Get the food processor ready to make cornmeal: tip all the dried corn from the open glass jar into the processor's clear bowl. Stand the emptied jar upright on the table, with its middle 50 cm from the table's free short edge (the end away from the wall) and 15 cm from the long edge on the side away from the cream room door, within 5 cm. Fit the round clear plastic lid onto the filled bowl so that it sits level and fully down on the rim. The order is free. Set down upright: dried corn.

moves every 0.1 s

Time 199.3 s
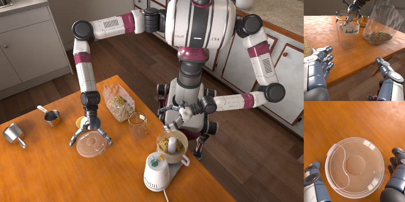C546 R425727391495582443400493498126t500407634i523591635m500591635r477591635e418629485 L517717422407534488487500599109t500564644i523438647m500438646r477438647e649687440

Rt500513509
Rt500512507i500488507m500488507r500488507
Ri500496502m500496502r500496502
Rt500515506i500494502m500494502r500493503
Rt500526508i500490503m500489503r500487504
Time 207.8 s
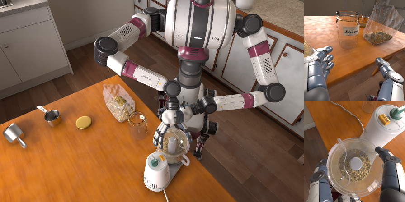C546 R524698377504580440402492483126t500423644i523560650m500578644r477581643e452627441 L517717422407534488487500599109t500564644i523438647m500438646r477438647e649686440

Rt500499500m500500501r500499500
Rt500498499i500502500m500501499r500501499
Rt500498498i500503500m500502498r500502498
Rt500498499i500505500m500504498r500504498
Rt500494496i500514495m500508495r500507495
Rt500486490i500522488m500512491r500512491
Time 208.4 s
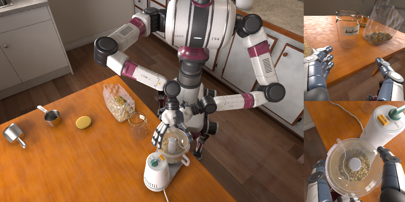C546 R523698376503580440402492483126t500417641i523567649m500583642r477585640e452626441 L517717422407534488487500599109t500564644i523438647m500438646r477438647e649686440

Ri500520489m500508494r500507494
Rt500493495i500515491r500502498
Rt500498499i500508495m500501499
Rt500501500i500505497
hold
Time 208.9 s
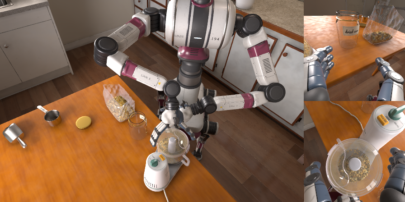C546 R523698376503580440402492483126t500407634i523589637m500590636r477591635e452626441 L517717422407534488487500599109t500564644i523438647m500438646r477438647e649686440

R500498500t500501500 L501500500
R500492501 L503499500
R499483501 L506497501
R498474502500499500500 L510494502
R495467503500498500500 L513493502
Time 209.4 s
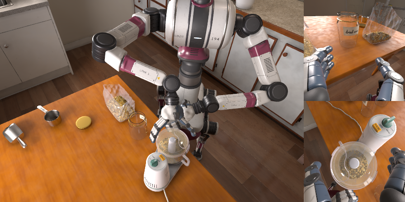C546 R522690377504580440402492482126t500408634i523590636m500590636r477591636e451622442 L520715423407534488487500599109t500564644i523438647m500438646r477438647e652685441

R491463506500497500500 L514492501
R487463509500496500500e481481517 L514492501
R483465512500494500500e477484522 L515492502
R479470514501493500500e476487525 L515492502
R478475515501494500500 L513493502
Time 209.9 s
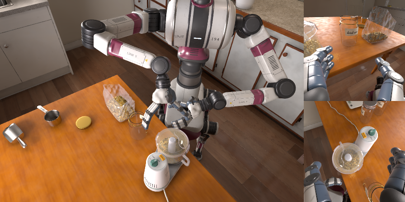C546 R514671383510580441404492473126t500408634i523590636m500590636r477591636e440612452 L528711424407534488487500599109t500564644i523438647m500438646r477438647e660682442

R480483513500495500500 L511495501
R486489509500497500500 L507496501
R492494506 L504498500
L502499500
hold
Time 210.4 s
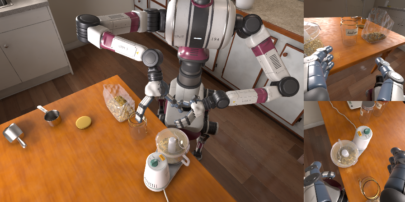C546 R509667387512580441405492469126t500408634i523590636m500590636r477591636e433610460 L531709424407534488487500599109t500564644i523438647m500438646r477438647e663679442

R500500500500499500500
hold
hold
hold
hold
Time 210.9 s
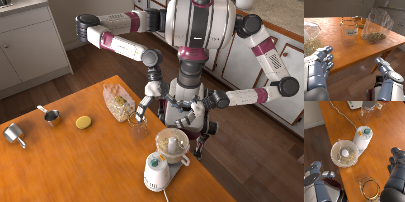C546 R509667387513580441405492468126t500408634i523590636m500590636r477591636e433610460 L531709424407534488487500599109t500564644i523438647m500438646r477438647e663679442

hold
hold
hold
hold
hold
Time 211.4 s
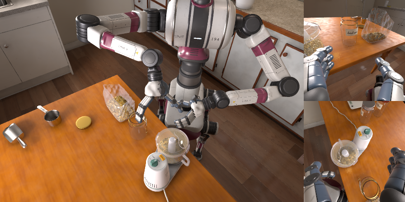C546 R509667387513580441405492468126t500408634i523590636m500590636r477591636e433610460 L531709424407534488487500599109t500564644i523438647m500438646r477438647e663679442

done
